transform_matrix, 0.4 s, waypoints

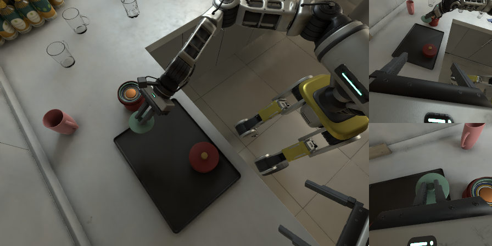R 684 -195 934, 77 21 -61, 26 -96 0, 19. L 422 201 1078, 39 -74 -55, -90 -42 -7, 110. Camera 634 76 1505, -13 -33 -94, -92 39 -1
right matrix: 0.584 0.264 0.767 0.684 0.158 -0.965 0.211 -0.195 0.796 -0.002 -0.605 0.934; gripper: 0.019
left matrix: 0.179 -0.905 0.387 0.422 -0.525 -0.420 -0.740 0.201 0.832 -0.070 -0.551 1.078; gripper: 0.110

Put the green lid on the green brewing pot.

right matrix: 0.536 0.135 0.833 0.683 0.074 -0.991 0.113 -0.311 0.841 0.001 -0.541 0.935; gripper: 0.009
left matrix: 0.180 -0.905 0.387 0.422 -0.526 -0.420 -0.739 0.201 0.831 -0.071 -0.551 1.078
